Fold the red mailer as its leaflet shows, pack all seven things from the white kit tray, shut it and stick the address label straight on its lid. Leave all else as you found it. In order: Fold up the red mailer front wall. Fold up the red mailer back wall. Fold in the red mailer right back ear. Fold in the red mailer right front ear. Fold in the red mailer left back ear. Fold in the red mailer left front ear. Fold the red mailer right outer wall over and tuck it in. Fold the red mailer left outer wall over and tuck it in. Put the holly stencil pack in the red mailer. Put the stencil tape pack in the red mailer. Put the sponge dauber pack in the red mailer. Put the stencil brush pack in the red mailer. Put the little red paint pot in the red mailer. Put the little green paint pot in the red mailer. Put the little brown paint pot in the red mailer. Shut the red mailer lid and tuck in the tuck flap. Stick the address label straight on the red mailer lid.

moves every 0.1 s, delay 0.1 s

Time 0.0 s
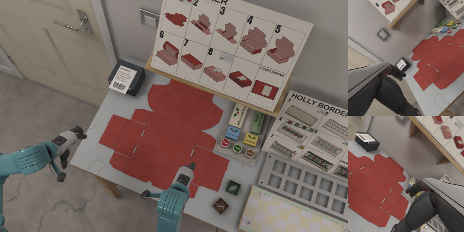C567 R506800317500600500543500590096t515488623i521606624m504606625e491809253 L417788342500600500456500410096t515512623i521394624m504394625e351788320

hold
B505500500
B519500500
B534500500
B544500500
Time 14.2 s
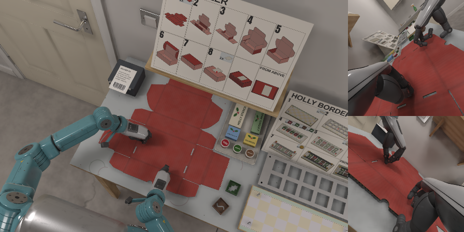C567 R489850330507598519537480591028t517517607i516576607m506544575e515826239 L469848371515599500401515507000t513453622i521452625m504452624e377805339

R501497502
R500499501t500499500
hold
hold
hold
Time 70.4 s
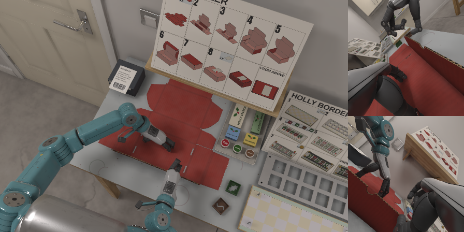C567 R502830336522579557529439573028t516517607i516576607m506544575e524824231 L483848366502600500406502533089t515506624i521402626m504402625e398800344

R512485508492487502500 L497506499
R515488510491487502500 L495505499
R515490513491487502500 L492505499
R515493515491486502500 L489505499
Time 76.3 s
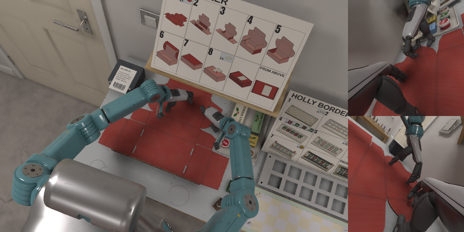C567 R535852395488598518446478582029t517516607i516576607m506544575e552795299 L505848410502600502408502460090t515506625i521401626m504401626e421798363

R497500504502499500500t499502499
R496498503504499499500
R496497503507500499500 Lm501497500
R496495502510499500500t499503499
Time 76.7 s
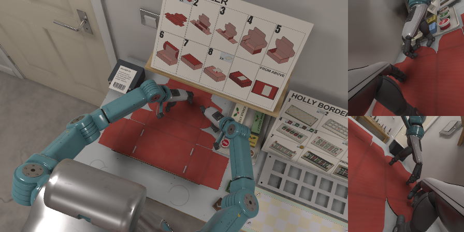C567 R535852395490597520445477581029t517516607i516576607m506544575e553795298 L505848410502600502408502460090t515506624i521401626m504401625e421798363

R496494502512498501500
R496493502513498502500t499504498
R496493502514498502500 Lt501497500m501497500
R495492502514497501500t499505497
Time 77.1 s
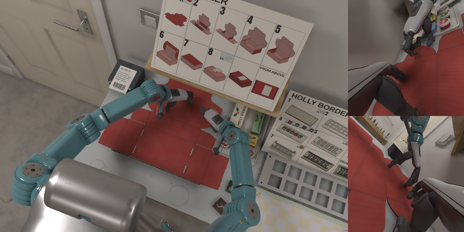C567 R535850395489593534444465576030t517515608i516576607m506544575e554800292 L505848410501600502408502460090t515506624i521401626m504401625e421798363

R496493501514496500500t498505497
R495493501513496500500 Lt502497501
R495493502512495499500
R494493503511495498500 Lm500498501
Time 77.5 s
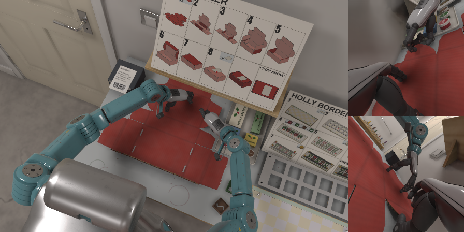C567 R534847394487585551441452565027t516518606i516576607m506544575e553805286 L505848410501600502408502460090t515506624i521401626m504400625e421798363

R494494503510495498500t498502499
R494496503508495498500t498501499
R495498504505496498500 Lt502497501
Rt499500500
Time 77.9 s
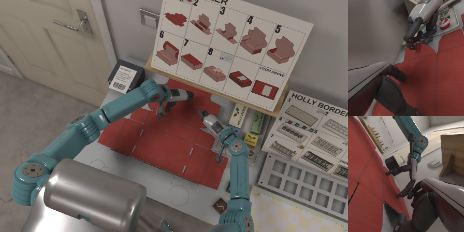C567 R533845394486578561435446554025t516519606i516576607m506544575e551808284 L505848410502600502408502460090t515506624i521401626m504400625e421798363

L500507500
Rt499499500
Lm501498500
R497500504502498500500t499499500
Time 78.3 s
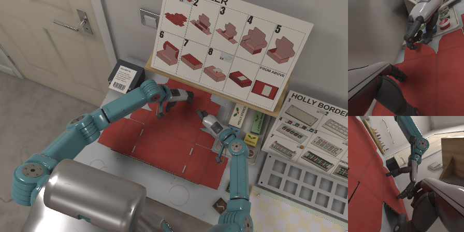C567 R532844394486578562434446553026t516519606i516576607m506544575e550808284 L505848410502600502408502461090t515506624i521401626m504400626e421798363

R495499504504496497500 Lm501498500
R493497504505494495500 Lt502497501
R492497504506492495500
R492497504505491495500
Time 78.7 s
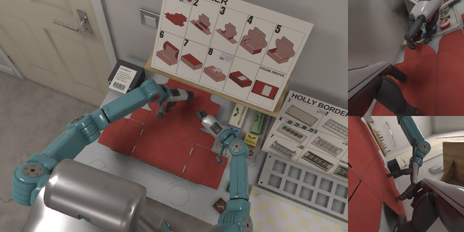C567 R531843394487576564430447548028t516517607i516576607m506544575e550808284 L505848410501600502408502460090t515506624i521401626m504400625e421798364

R492498504502490496500
R492498504499489496500e502490515
R491498505499489496500
R492499504499489496500
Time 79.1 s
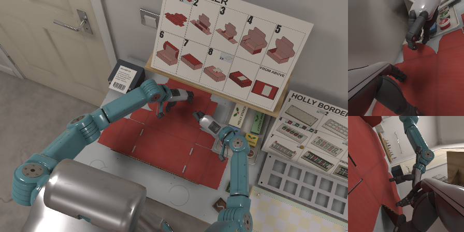C567 R529842394483575564421451536027t516518606i516576607m506544575e550806288 L505848410501600502408502461090t515506625i521401626m504400625e421798364

R491500504498489496500
R491501504498489496500 Lt502498500m500499500
R492501504498489496500
R492503504498489496500
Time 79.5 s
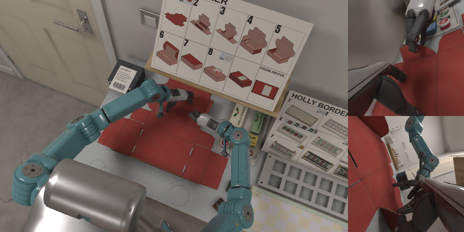C567 R525841394479577560413457525027t515518606i516576607m506544575e550802293 L505848410501600502408502461090t515506625i521401626m504400625e421798364

R493504505498490496500
R495505505499492497500t500498501
R496506505499495499500
R497507505t500496501 Lm500499501
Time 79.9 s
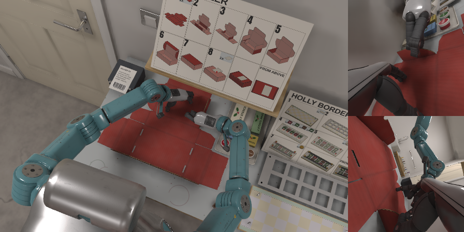C567 R522841395476580555408463513024t516520606i516576607m506544575e548798300 L505848410501600502408502461090t515506624i521401626m504400625e421797364

R499508504500499500500t499494501
R500506503t499494501
Lt501497501
Rt500499500
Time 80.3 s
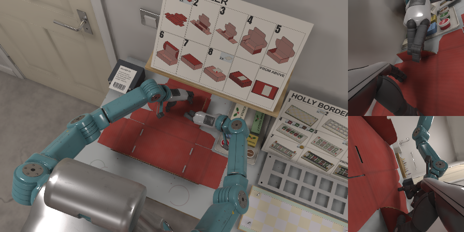C567 R522843396475580554408463512029t516516607i516576607m506544575e546797303 L505848410502600502408502461090t516506624i521401626m504401625e421798364

hold
Rt500501499
Rt500502499
hold
Rt500502499
Lt500497501
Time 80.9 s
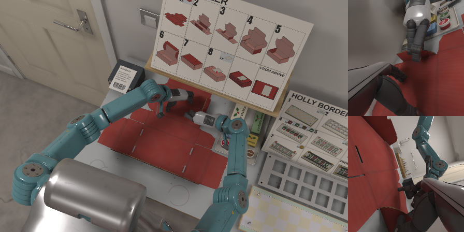C567 R522843396475580555408463512029t516516607i516576607m506544575e546797303 L505848410502600502408502461090t516506624i521401626m504401625e421798364

Rt500502499
hold
hold
Lm500497500
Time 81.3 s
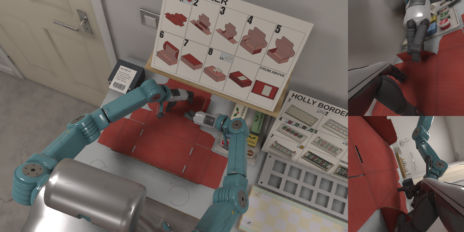C567 R522843396475580555408463512028t516517606i516576607m506544575e546797303 L505848410502600502408502461089t515506625i521401626m504401625e421798364

Lt500497500
hold
hold
Rt501501499
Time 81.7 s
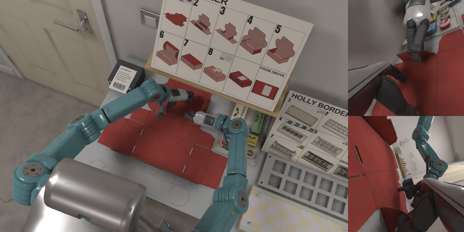C567 R522843396475580555408463512027t516517606i516576607m506544575e546797303 L505848410501600502408502461090t515506624i521401626m504401625e421798364

hold
hold
hold
R508497497 Lt500493500i500504500m500505500
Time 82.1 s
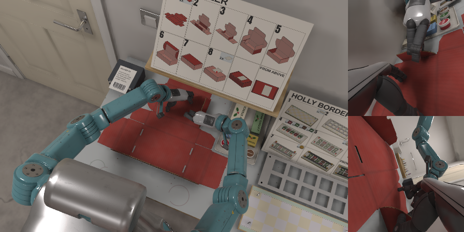C567 R522843396475580555408463511027t517518606i516576607m506544575e546797303 L505848410501600502408502461090t515506624i521401626m504401625e421798364

R516493493 Lt500494500
R520490492500501499500t500499500 Li500504499
R519490493500502498500t499499500 L497504498t500492501i500504500m500506501
R519488494500502498500 L492493495499501500500t500492501i500504500
